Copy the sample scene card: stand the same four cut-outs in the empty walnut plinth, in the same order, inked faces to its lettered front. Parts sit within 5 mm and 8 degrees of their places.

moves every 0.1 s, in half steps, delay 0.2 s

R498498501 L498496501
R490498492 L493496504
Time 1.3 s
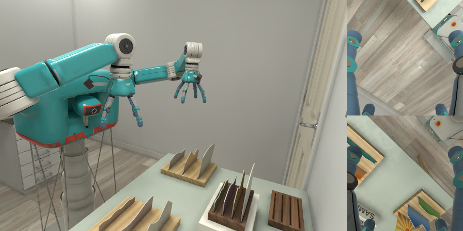C517 R464556407500600500549500587126t500427623i572500623m500572623r428500623e409531370 L525554492500600500451500413126t500573623i573500623m500427623r427500623e507528557

R478498479e468486482 L484498508e498494515
R460498459e442468468 L473498515e494484524
R445494442e417458462 L464496520e492480533
R438494431e403454464 L455496524e488474540
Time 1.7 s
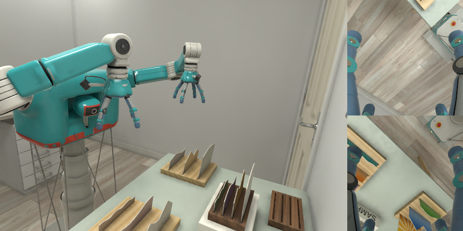C517 R462556404500600500549500587126t500427623i572500623m500572623r428500623e406530368 L523554493500600500451500413126t500573623i573500623m500427623r427500623e507528558

R435496426e397454471 L446500529e483468546
R432498425e401470477 L441498534e483472546
R434496422e410490480 L441496534e485484545
R433496420 L441496534
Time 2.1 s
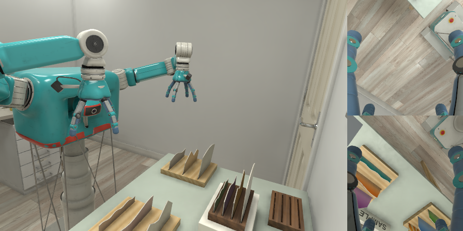C517 R449556389500600500549500587126t500427623i572500623m500572623r428500623e387520361 L513554499500600500451500413126t500573623i573500623m500427623r427500623e505522566

R433496420 L441496534
R431496421 L441496536
R431496419 L439496537
R433496418 L441496534
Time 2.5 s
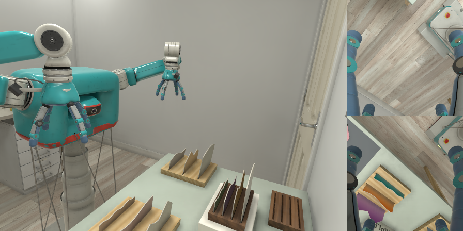C517 R436556374500600500549500587126t500427623i572500623m500572623r428500623e368520358 L502554505500600500451500413126t500573623i573500623m500427623r427500623e502520575

R435496420 L442496532
R438496423 L448496528
R441496427 L453494525
R451498439 L464494520
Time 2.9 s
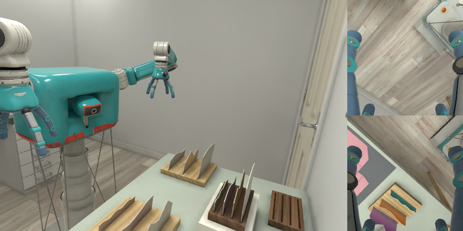C517 R422556356500600500549500587126t500427623i572500623m500572623r428500623e352521358 L490554512500600500451500413126t500573623i573500623m500427623r427500623e499518582

R464498458 L474496513
R479498477 L486498508
R491496490
hold
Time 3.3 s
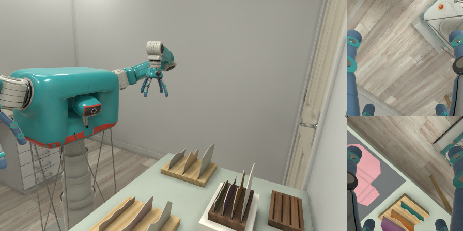C517 R411556343500600500549500587126t500427623i572500623m500572623r428500623e344521360 L482554517500600500451500413126t500573623i573500623m500427623r427500623e496517586

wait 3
R499496502 L498496501
R499494502 L498494501
R499492502
hold
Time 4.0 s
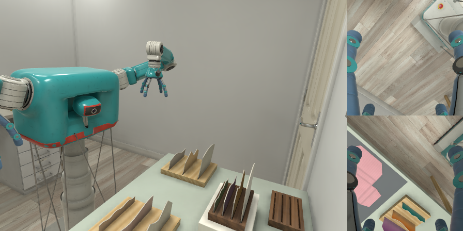C517 R411556342500600500549500587126t500427623i572500623m500572623r428500623e343521360 L481554517500600500451500413126t500573623i573500623m500427623r427500623e496517586

L498496501
hold
hold
B500500503
B501500508
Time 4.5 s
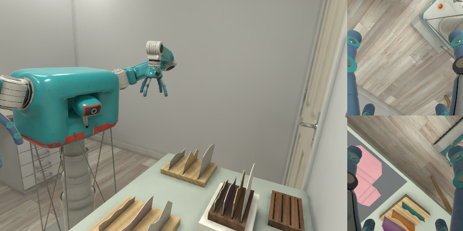C517 R411555342500600500549500587126t500427623i572500623m500572623r428500623e343521360 L481554517500600500451500413126t500573623i573500623m500427623r427500623e496517586

B502500515
B502500522
B503501528
R499498502 B504502532
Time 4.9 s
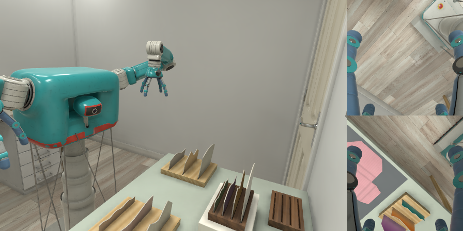C517 R415555342500600500546500589126t500427623i572500623m500572623r428500623e345521359 L481553519500600500453500412126t500573623i573500623m500427623r427500623e495517587

L501498502 B504503535
R502498499 B505504540
R500496500 B506505545
B506506547
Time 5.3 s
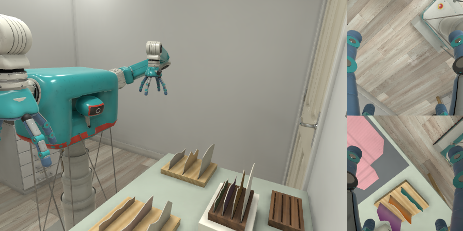C517 R432555345500600500537500593126t500427623i572500623m500572623r428500623e360521354 L480553527500600500463500407126t500573623i573500623m500427623r427500623e487517596

B506508551
B507509555
B508511557
L501498502 B509512561
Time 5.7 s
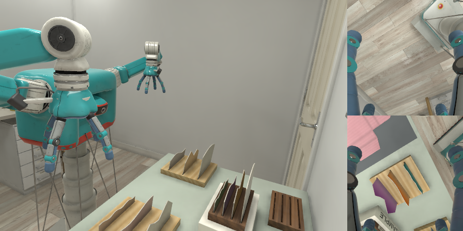C517 R458555351500600500522500598126t500427623i572500623m500572623r428500623e384521349 L476553539500600500478500402126t500573623i573500623m500427623r427500623e473517608

B510514564
R501496502 B511516566
B512518567
B513521567
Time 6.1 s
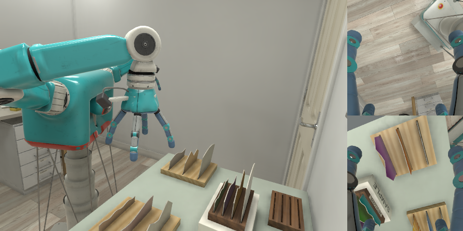C517 R489555366500600500502500600126t500427623i572500623m500572623r428500623e417521349 L468553553500600500498500400126t500573623i573500623m500427623r427500623e452517620

B513522564
B514525564
B514527564
L501498502 B513529566
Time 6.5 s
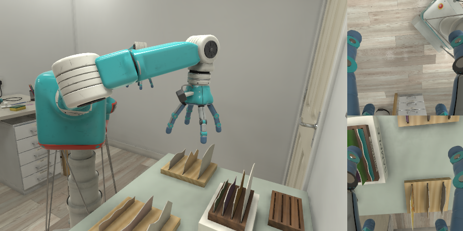C517 R523555392500600500477500597126t500427623i572500623m500572623r428500623e457521358 L456553568500600500523500403126t500573623i573500623m500427623r427500623e424517629

B513531567
B513533566
B513535566
R499498502 B512537566
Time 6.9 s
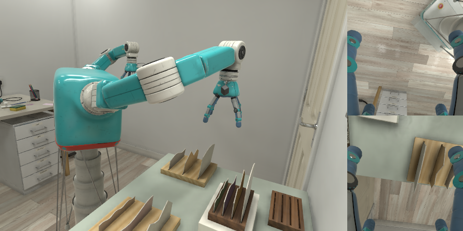C517 R550555426500600500453500588126t500427623i572500623m500572623r428500623e495521376 L442553580500600500547500412126t500573623i573500623m500427623r427500623e396517630

B512540565
B512542564
B511545563
B510547562
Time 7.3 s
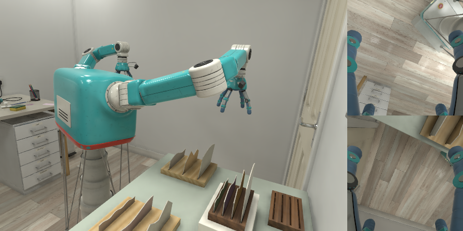C517 R569555466500600500433500574126t500427623i572500623m500572623r428500623e528521404 L426553589500600500567500426126t500573623i573500623m500427623r427500623e368517626

B509549560
B509552555
B509554553
B508556550
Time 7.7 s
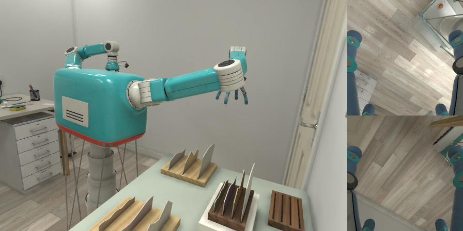C517 R578555508500600500417500556126t500427623i572500623m500572623r428500623e552521438 L409553593500600500583500444126t500573623i573500623m500427623r427500623e345517615

R498496499 L498498501 B506558546
B506560541
R499496496 B506563537
B506564533
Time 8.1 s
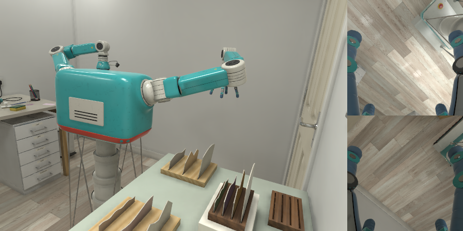C517 R577555545500600500407500538126t500427623i572500623m500572623r428500623e567521472 L395554594500600500592500462126t500573623i573500623m500427623r427500623e327517602

L500496500 B506566529
B508568523
B510569518
B511570514
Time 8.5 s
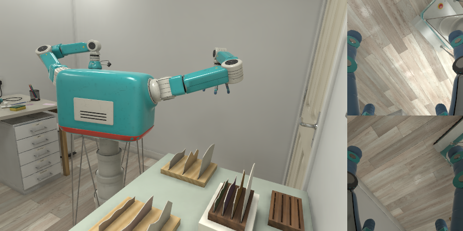C517 R571555570500600500403500523126t500427623i572500623m500572623r428500623e572521498 L384553591500600500597500476126t500573623i573500623m500427623r427500623e315517588

R500498500 B510571510
B509571503
R501496496 B508572497
B507573492
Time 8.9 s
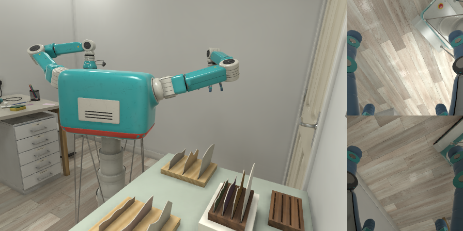C517 R566555586500600500401500515126t500427623i572500623m500572623r428500623e574521516 L378554590500600500599500485126t500573623i573500623m500427623r427500623e308517579

B506574486
hold
R501498496 L501498498 B506573484
B507572495
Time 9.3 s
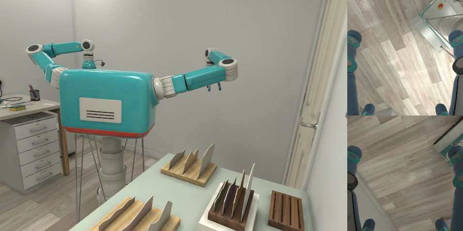C517 R565555590500600500401500513126t500427623i572500623m500572623r428500623e574521522 L377553591500600500599500487126t500573623i573500623m500427623r427500623e307517577

B512572486
B517571465
R505498497 B519570454
B521569445
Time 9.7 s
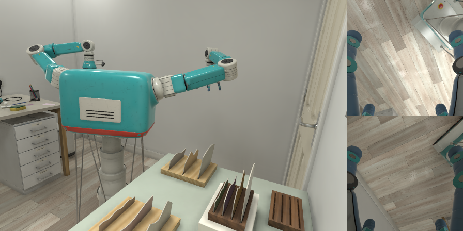C517 R565555593500600500401500513126t500427623i572500623m500572623r428500623e574521522 L376554594500600500599500487126t500573623i573500623m500427623r427500623e307517580

L499496496 B524568439
L502498501 B527566433
R504500501 B529565428
B532563423
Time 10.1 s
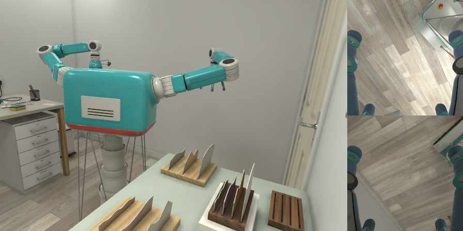C517 R571555588500600500402500521126t500427623i572500623m500572623r428500623e575520519 L384553604500600500598500479126t500573623i573500623m500427623r427500623e313517595

R499496496 B535560420
L502498501 B537558416
B540556410
B543553407
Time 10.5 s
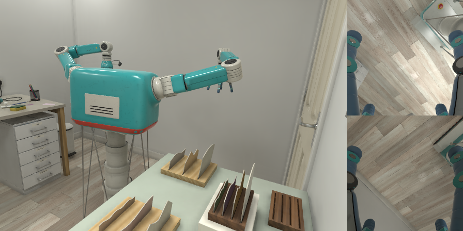C517 R582555578500600500406500534126t500427623i572500623m500572623r428500623e575520510 L398553621500600500594500466126t500573623i573500623m500427623r427500623e326517621

L500496500 B545550404
B547548400
R501498498500502500500 B549545396
B551541394
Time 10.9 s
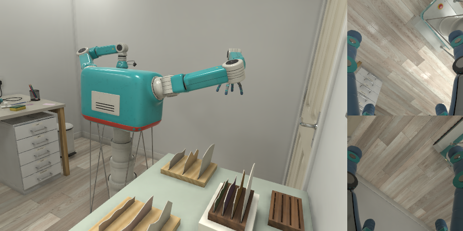C517 R593555564500600500414500551126t500427623i572500623m500572623r428500623e574520498 L421553640500600500586500449126t500573623i573500623m500427623r427500623e348517652

L502498499500502500500 B551538391
B551535388
B551531387
B551527387
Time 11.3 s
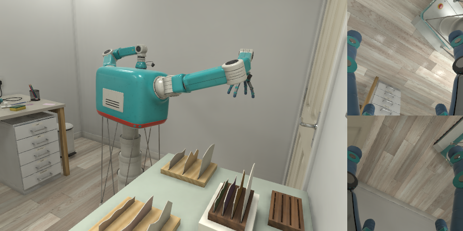C517 R604555545500600500428500569126t500427623i572500623m500572623r428500623e571520486 L453554658500600500572500431126t500573623i573500623m500427623r427500623e384517685

R502498499 B550523384
L501496498 B550519383
B551514385
R499498498 B553510384
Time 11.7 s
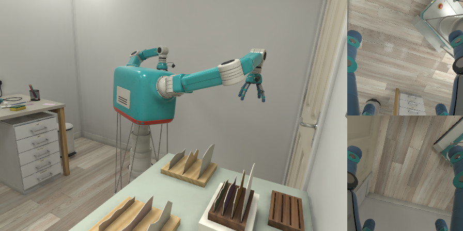C517 R610555523500600500447500585126t500427623i572500623m500572623r428500623e564520473 L491554669500600500553500415126t500573623i573500623m500427623r427500623e431517712

B554506381
L499498498 B555502380
R499496498 B556497383
B556494390
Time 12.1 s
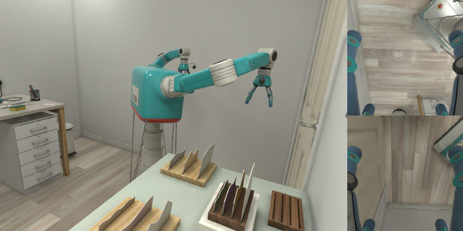C517 R611555502500600500467500594126t500427623i572500623m500572623r428500623e553520463 L528553671500600500533500406126t500573623i573500623m500427623r427500623e486517727

B556491398
B556488409
B555485423
R504500499 B554484436
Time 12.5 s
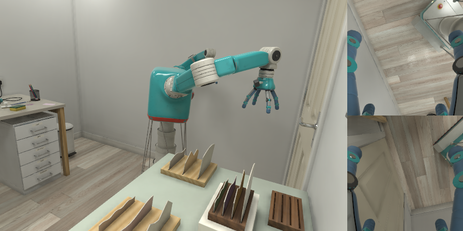C517 R601555472500600500498500600126t500427623i572500623m500572623r428500623e533520453 L573553659500600500502500400126t500573623i573500623m500427623r427500623e551517726

B553482442
B551480445
B548479446
B545477448
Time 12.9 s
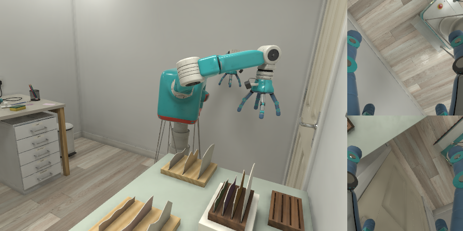C517 R588555448500600500527500596126t500427623i572500623m500572623r428500623e519521450 L616553635500600500473500404126t500573623i573500623m500427623r427500623e608517708

L496496501 B542475453
R500498500500498500500 L498498501500498500500 B540473457
B538472460
B535470463
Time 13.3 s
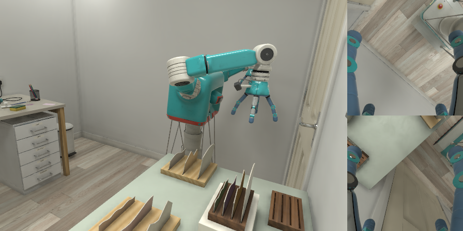C517 R579555435500600500544500590126t500427623i572500623m500572623r428500623e510521449 L640553613500600500456500410126t500573623i573500623m500427623r427500623e651517683

B532469467
R498496501 B530467472
L498496501 B529466476
R500496500 B527465480
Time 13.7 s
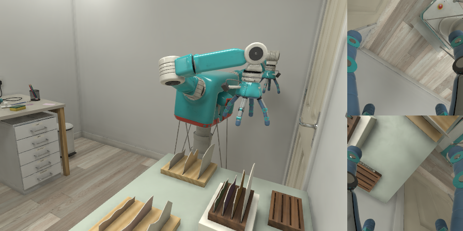C517 R566555423500600500560500580126t500427623i572500623m500572623r428500623e502521450 L660554587500600500440500420126t500573623i573500623m500427623r427500623e681517656

B525464484
R499496502 B523463489
B522462494
L499496502 B520461499
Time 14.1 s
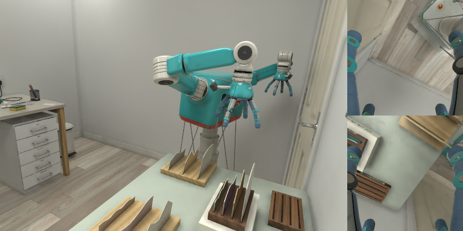C517 R557555418500600500569500572126t500427623i572500623m500572623r428500623e496521452 L669554569500600500431500428126t500573623i573500623m500427623r427500623e699517634

B517461503
R499496502 B513460508
B510460514
R499496502
